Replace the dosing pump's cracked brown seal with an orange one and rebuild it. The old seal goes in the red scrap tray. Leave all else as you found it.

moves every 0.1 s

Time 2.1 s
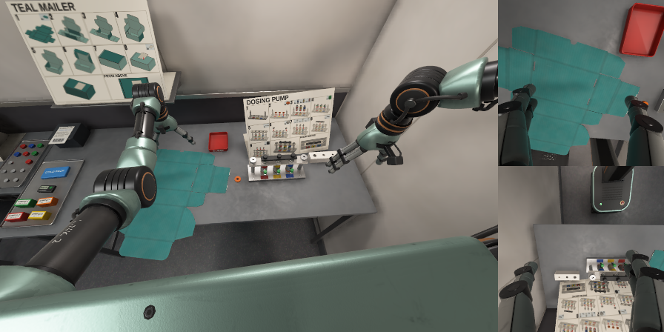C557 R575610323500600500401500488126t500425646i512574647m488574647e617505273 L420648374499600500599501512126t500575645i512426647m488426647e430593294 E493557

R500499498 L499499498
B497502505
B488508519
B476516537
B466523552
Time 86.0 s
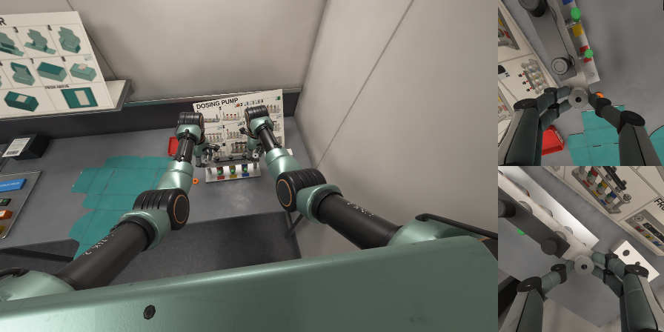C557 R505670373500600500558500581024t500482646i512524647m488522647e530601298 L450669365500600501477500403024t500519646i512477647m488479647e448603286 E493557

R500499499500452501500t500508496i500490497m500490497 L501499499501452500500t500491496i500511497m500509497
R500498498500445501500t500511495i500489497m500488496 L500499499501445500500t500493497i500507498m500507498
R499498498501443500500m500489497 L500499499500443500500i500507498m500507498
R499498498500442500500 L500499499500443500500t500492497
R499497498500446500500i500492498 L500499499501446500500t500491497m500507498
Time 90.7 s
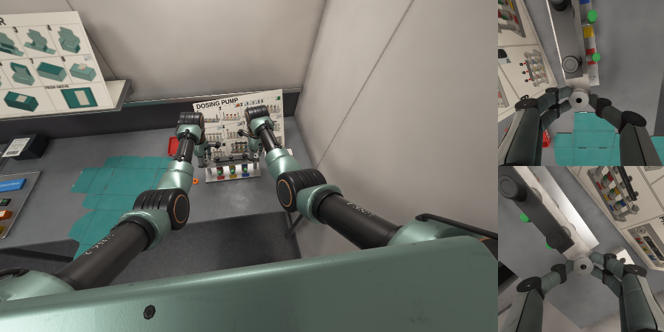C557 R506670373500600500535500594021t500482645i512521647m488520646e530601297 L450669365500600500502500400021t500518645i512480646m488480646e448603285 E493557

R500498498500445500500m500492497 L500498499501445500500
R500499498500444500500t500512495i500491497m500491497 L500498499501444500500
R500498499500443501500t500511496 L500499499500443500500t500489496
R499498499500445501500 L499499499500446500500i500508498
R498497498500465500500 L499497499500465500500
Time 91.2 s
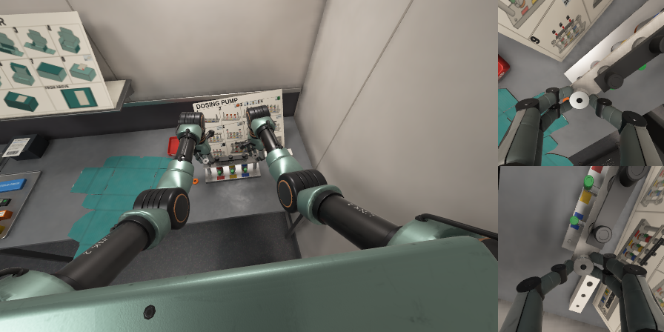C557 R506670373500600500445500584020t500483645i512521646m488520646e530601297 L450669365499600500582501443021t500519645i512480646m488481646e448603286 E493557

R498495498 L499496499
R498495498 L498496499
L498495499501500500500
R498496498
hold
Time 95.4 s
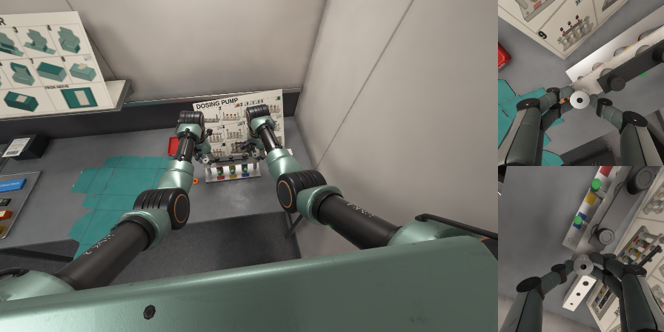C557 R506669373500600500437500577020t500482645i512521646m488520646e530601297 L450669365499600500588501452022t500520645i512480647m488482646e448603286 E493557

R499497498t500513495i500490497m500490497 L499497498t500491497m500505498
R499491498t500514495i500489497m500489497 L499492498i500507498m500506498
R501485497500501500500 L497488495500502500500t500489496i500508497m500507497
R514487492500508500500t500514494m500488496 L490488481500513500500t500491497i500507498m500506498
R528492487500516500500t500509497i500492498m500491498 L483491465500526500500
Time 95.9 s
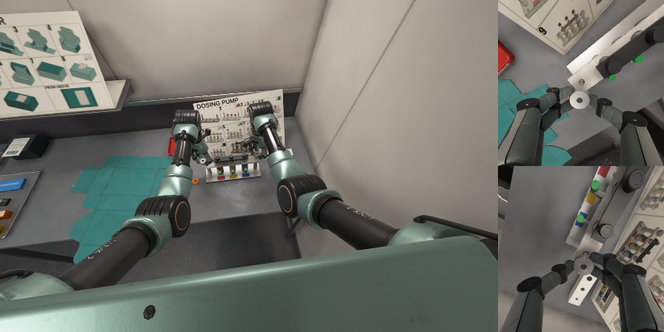C557 R510664371500600500444500583020t500483645i512521647m488520646e531603294 L447665360499600500580501440021t500519645i512481646m488482646e449606282 E493557

R540497481500523500500t500511496i500491497m500490497 L479496453500536500500t500489496i500508497m500507498
R544502478500525500500t500512495i500489496m500489496 L478501449500539500500t500487495i500510497m500508497
R543513479500525500500t500514494i500488496m500488496 L476509448500540500500t500486494i500511496m500509497
R538523484500522500500 L476517452499538501500
R525535489500514500500 L483533465499528501500t500487495
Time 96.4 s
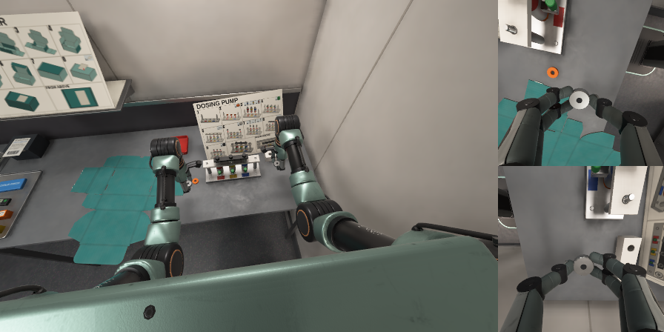C557 R531671363500600500483500599020t500483645i512520646m488520646e543616284 L435670335499600502523502403020t500519644i512481646m488482646e444623258 E493557

R510541495500506499500 L492545483499515500500
R503542498 L495549493499507500500
R500536501 L496543500
R500528500 L498531500
R501519498 L499518499
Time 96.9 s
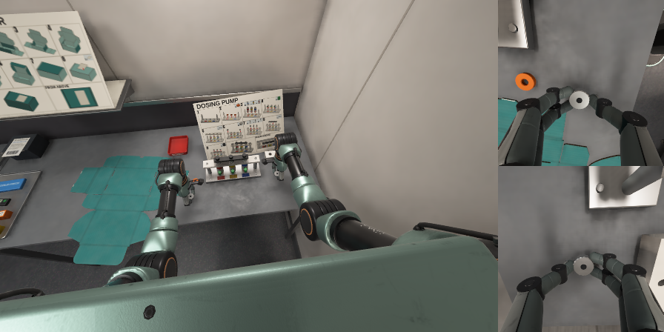C557 R533692361501600499486501599020t500483645i512520646m488520646e546616284 L433692332500600500513500401020t500519644i512481646m488482646e441624253 E493557

R501512498 L500510497
R501507498 L501505498
R500504499 L501503498
R500502500 L501501500
hold
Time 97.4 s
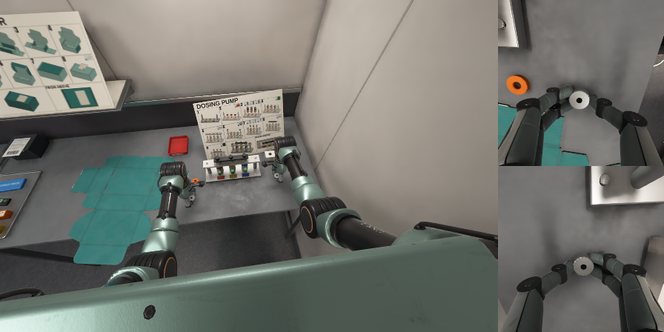C557 R533695362501600500486500599020t500483645i512520646m488520646e546616285 L433695332500600501514501401020t500519644i512481646m488482646e441624254 E493557

hold
hold
hold
R500500499t500507497i500494498m500494498 L501500499t500493498i500506499m500505499
R500501500t500501500i500499500m500499500 Lt500499500i500501500m500501500
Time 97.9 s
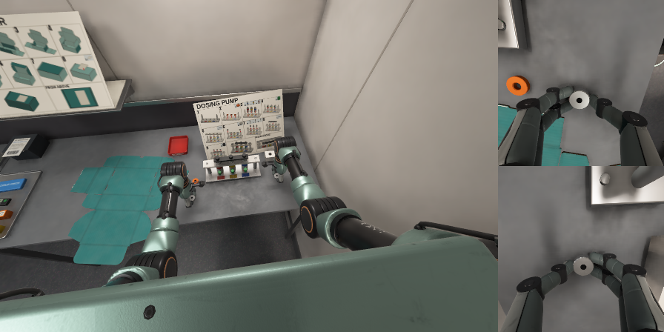C557 R533696362501600500486500599021t500482645i512520646m488520646e546615286 L433695332500600501514501401021t500519645i512480647m488482646e441624254 E493557

Rt500499500i500502500m500502500 L500499499t500501500i500499500m500499500
R501497499t500498500i500503500m500503500 L500497499t500503500i500497500m500497500
R501487499t500497500i500504500m500504500 L500489499t500503500i500496500m500496500
R501475499t500491500i500508500m500508500 L500478499t500508500i500492500m500491500
R500460498t500487500i500511500m500511500 L501465498t500515500i500486500m500485500
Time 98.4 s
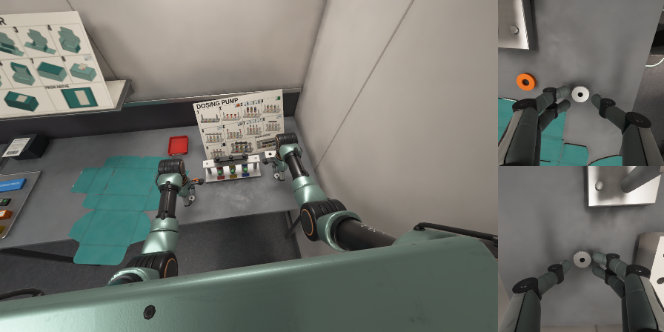C557 R533688362500600500486500599034t500475646i512527647m488526647e546616284 L433689332500600501514501401035t500526645i512474647m488475646e442624253 E493557

R500449497t500489500i500508500 L501455498
R503446492m500505500 L502448501
R510450484499501500500 L504447507500499500500
R520467469 L510456520500497500500
R529487456 L516471532499494500500m500499500
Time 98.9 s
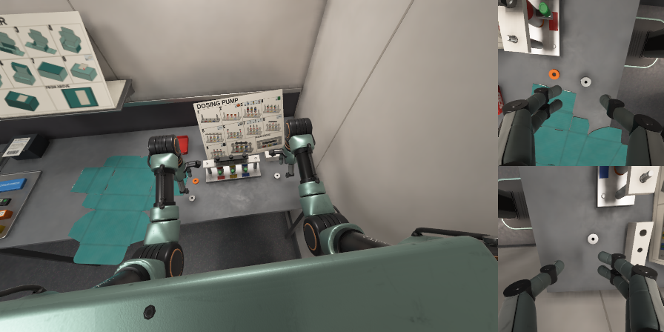C557 R539665352500600500487500599049t500466646i512533647m488533647e548621276 L436664339500600501517501401056t500537645i512464647m488464646e445622259 E493557

R531497450 L520480541499493500500
R530500450 L520486543500493500500
R527500455499501500500 L517490538501494500500
R523500460 L513492532501495500500
R516500471 L509494523501496499500
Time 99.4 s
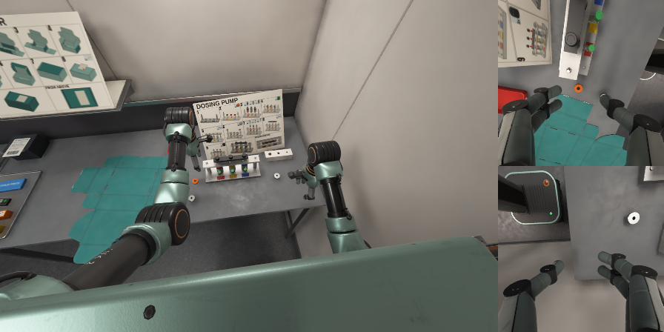C557 R552665330500600500488500599049t500466646i512533647m488533647e564627253 L444658358499600500527501404056t500537645i512464647m488464646e448610279 E493557

R510499481 L505495514
R505499491500500500500 L501497506500499500500
hold
R500499499
hold
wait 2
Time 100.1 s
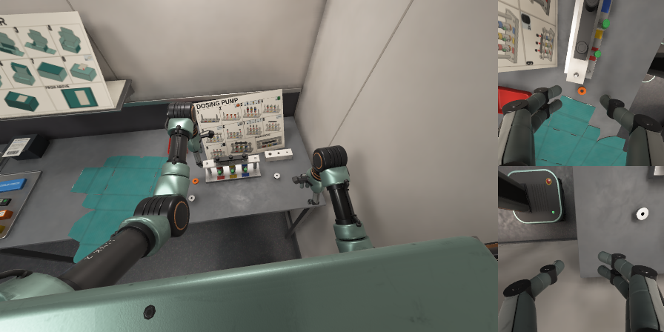C557 R555665325500600500488500599049t500466646i512533647m488533647e569627249 L446657362500600500530501404056t500537645i512464647m488464646e448606283 E493557

hold
L499500500
hold
hold
hold
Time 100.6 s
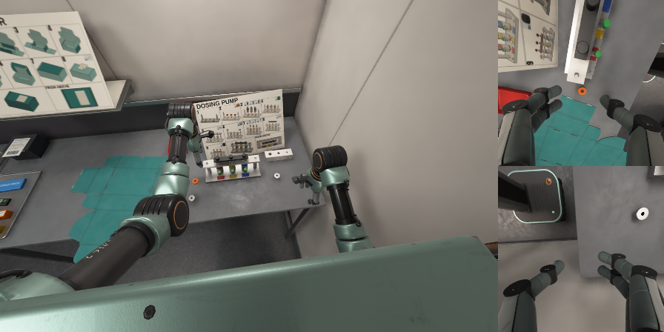C557 R555665325500600500488500599049t500466646i512533647m488533647e569627249 L446658362500600500530500404056t500537645i512464647m488464646e448606283 E493557

B500498495
B500494481
B500489464
B500486453
L505498499 B500485454
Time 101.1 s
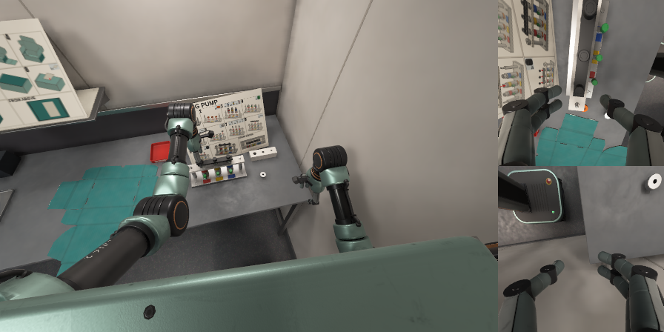C557 R555665325500600500488500599049t500466646i512533647m488533647e568627250 L446658362500600500530500404056t500537645i512464647m488464646e446606282 E493557

B500488464
B499495482
hold
hold
hold
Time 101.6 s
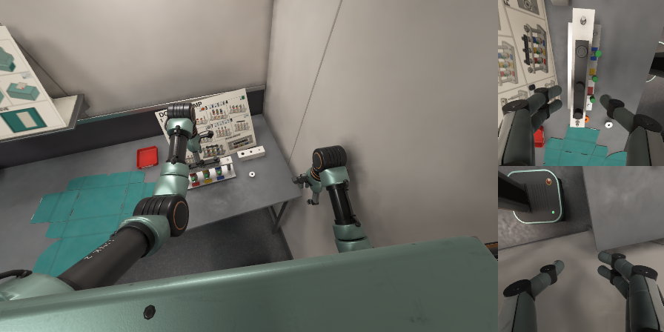C557 R555665326500600500488500599049t500466646i512533647m488533647e568627249 L445657362500600501530501405056t500537645i512464647m488464646e447606283 E493557

hold
hold
hold
hold
hold
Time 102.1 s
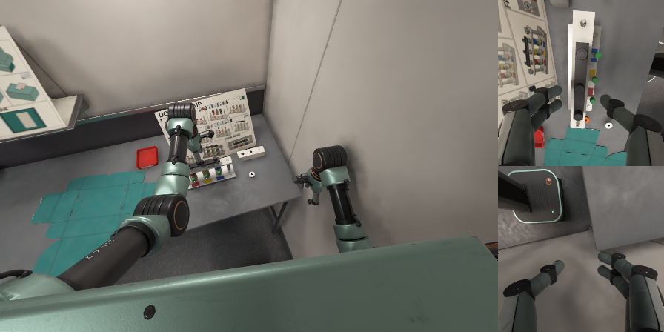C557 R555665325500600500488500599049t500466646i512533647m488533647e568627249 L446657362500600500530501404056t500537645i512464647m488464646e447606283 E493557

hold
L500514500t500497500i500504499m500503500
L503529501i500503499m500502500
L503534500t500492499i500506499m500506499
L501531500501500499500t500499500i500501500m500501500
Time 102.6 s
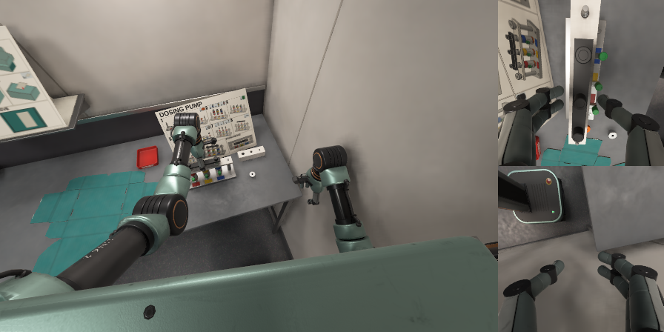C557 R555665325500600500488500599049t500466646i512533647m488533647e568627249 L447670363500600500530500404047t500532645i512468646m488468646e447606283 E493557

L500522499t500494500i500505500m500506500
L500514497t500502501i500500501m500500501
L500506498
hold
Li500499500m500499500
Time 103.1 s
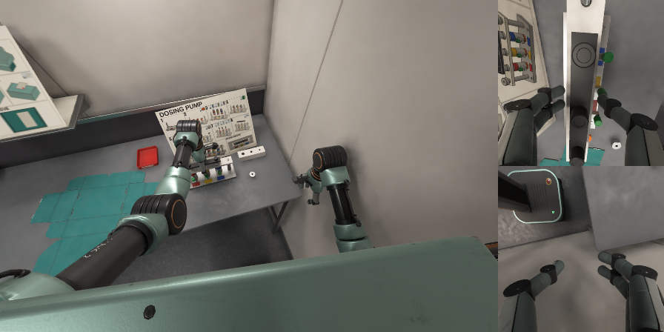C557 R555665326500600500488500599049t500466646i512533647m488533647e569627249 L447675363501600501530501404047t500533646i512469647m488468647e446606284 E493557

hold
hold
L499500499500501501500t500496500i500505500m500505500
Lt500495500
L500500499t500495500i500505500m500505500
Lt500495500i500505500m500505500
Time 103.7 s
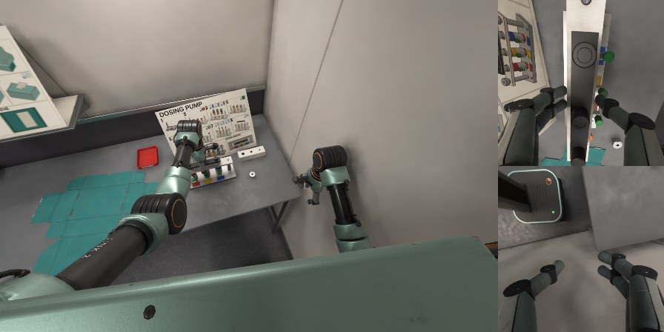C557 R555665325500600500488500599049t500466646i512533647m488533647e569627249 L447676363500600501529501404041t500530646i512472647m488472647e446605284 E493557

L500499499t500495500i500505500m500505500
Lt500495500i500505500m500505500
Lt500493498i500505499m500505499
Lt500479492i500516495m500516495
Lt500467484i500526490m500526490
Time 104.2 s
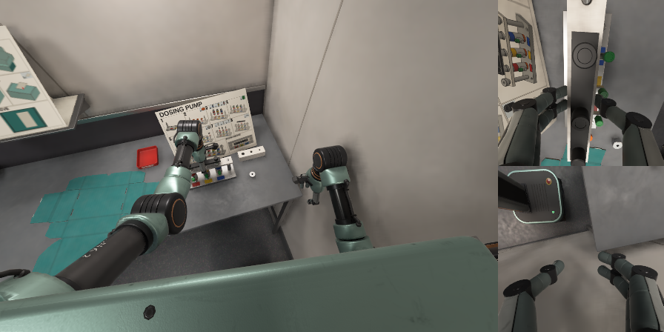C557 R555665326500600500488500599049t500466646i512533647m488533647e569627249 L447676363500600501529501404033t500525645i512475647m488475647e446605284 E493557

Lt500465482i500528488m500529488
Lt500465482i500530488m500530488
hold
L500498499
hold
L500497499
hold
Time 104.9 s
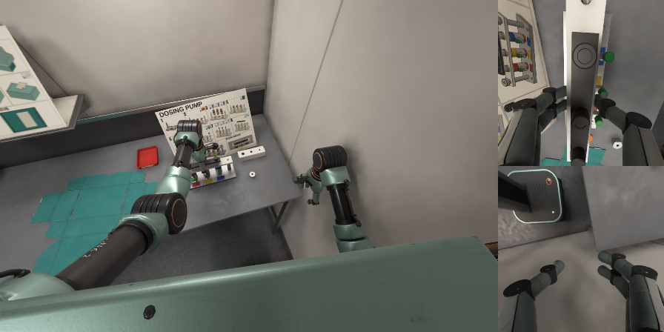C557 R555665325500600500488500599049t500466646i512533647m488533647e569627249 L447676363500600501529501404031t500524645i512476647m488476647e446605284 E493557

hold
hold
L500495499
L500492499
L500491498
L500491498
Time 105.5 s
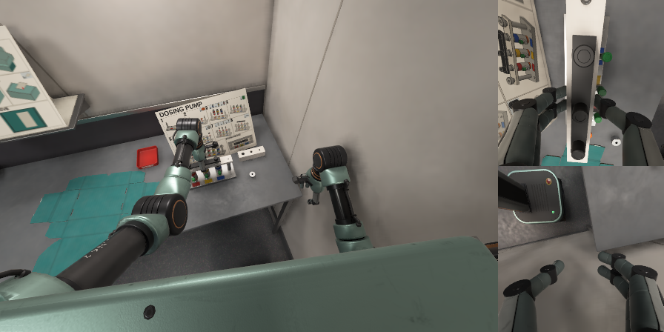C557 R555665325500600500488500599049t500466646i512533647m488533647e569627249 L447673363500600501529501404031t500524645i512475647m488476647e447606284 E493557

L500490499
L500489499
L499490499
L500490499
L500490499
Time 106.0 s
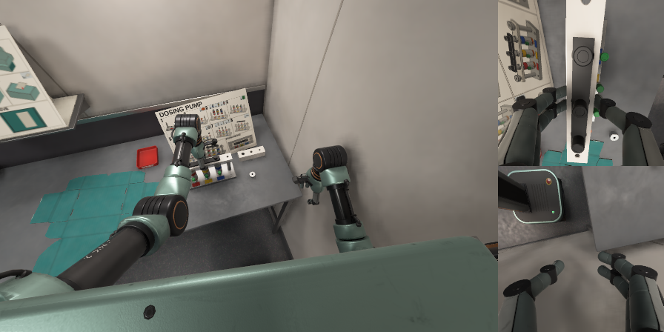C557 R555665325500600500488500599049t500466646i512533647m488533647e569627249 L447669363500600501529501404031t500524645i512476647m488476647e447606283 E493557

L499490499
L499487499
L500484500
L500483499
L500482498
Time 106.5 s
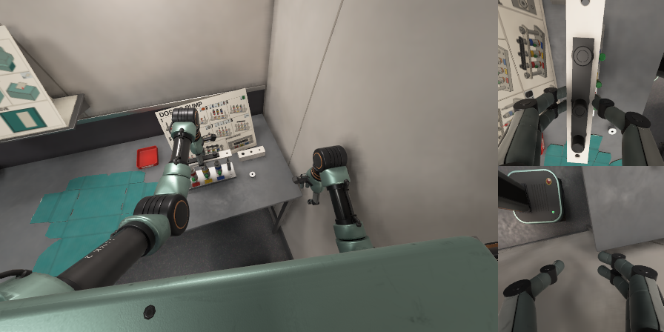C557 R555665325500600500488500599049t500466646i512533647m488533647e569627249 L447662363500600501529501404025t500521644i512478646m488478646e448606283 E493557

L500483497
L500485498
L499485498
L498483499
L499483500
